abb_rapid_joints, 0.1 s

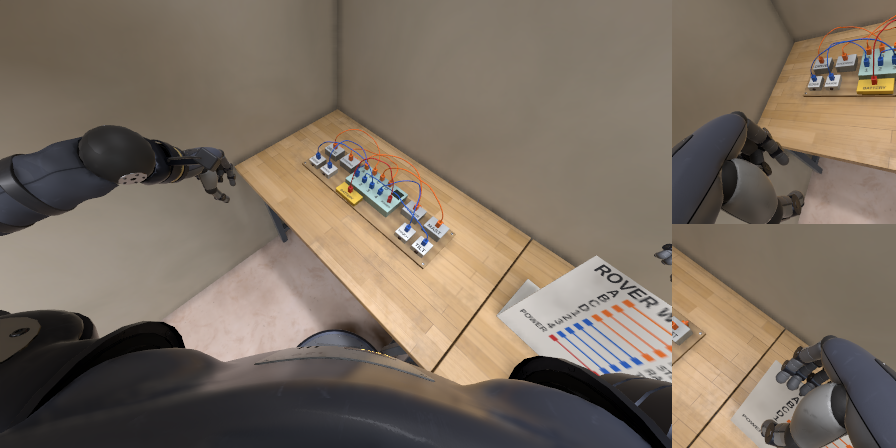R joints 99 117 -93 105 95 -73 25, 311 -573 1155, -10 41 -91, 83 -47 -30, 41, tips 15 19 125, 21 74 126, 4 75 125, -13 75 122, -28 77 109. L joints 49 80 -52 138 55 -69 61, 430 271 1134, 0 -9 -100, -100 0 0, 18, tips 15 -24 124, 15 -70 126, 6 -44 74, -10 -40 66, -21 -39 59. Torso joints 848. Base. Camera 117 6 1543, 51 4 -86, 8 -100 0
T_ROB_R: MoveAbsJ [99.0,117.2,-92.6,104.6,95.2,-72.6,24.7], vmax, fine, tool0;
T_ROB_R: g_MoveTo 40.6;
T_ROB_R: Set_thumb [15.0,18.9,124.7];
T_ROB_R: Set_index [21.1,74.3,125.5];
T_ROB_R: Set_middle [4.4,74.8,125.4];
T_ROB_R: Set_ring [-12.8,75.5,121.7];
T_ROB_R: Set_little [-27.5,76.9,109.3];
T_ROB_L: MoveAbsJ [49.4,80.0,-51.8,137.7,55.2,-69.3,61.3], vmax, fine, tool0;
T_ROB_L: g_MoveTo 17.7;
T_ROB_L: Set_thumb [14.8,-24.2,124.0];
T_ROB_L: Set_index [14.7,-70.0,125.7];
T_ROB_L: Set_middle [6.3,-43.7,73.8];
T_ROB_L: Set_ring [-10.0,-40.5,66.1];
T_ROB_L: Set_little [-21.3,-38.6,59.1];
Set_torso [848.0];
Set_base [0.0,0.0,0.0];

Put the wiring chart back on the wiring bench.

T_ROB_R: MoveAbsJ [97.8,116.7,-92.8,94.4,97.9,-74.2,20.3], vmax, fine, tool0;
T_ROB_R: g_MoveTo 40.0;
T_ROB_R: Set_thumb [15.0,19.1,124.8];
T_ROB_R: Set_index [21.2,74.7,125.1];
T_ROB_R: Set_middle [4.3,74.7,125.4];
T_ROB_R: Set_ring [-12.9,75.3,121.7];
T_ROB_R: Set_little [-27.5,76.7,109.3];
T_ROB_L: g_MoveTo 17.9;
T_ROB_L: Set_thumb [14.6,-24.2,124.0];
T_ROB_L: Set_index [14.4,-68.9,125.0];
T_ROB_L: Set_middle [6.2,-44.1,73.4];
T_ROB_L: Set_ring [-10.0,-40.5,66.2];
T_ROB_L: Set_little [-20.6,-38.8,58.6];
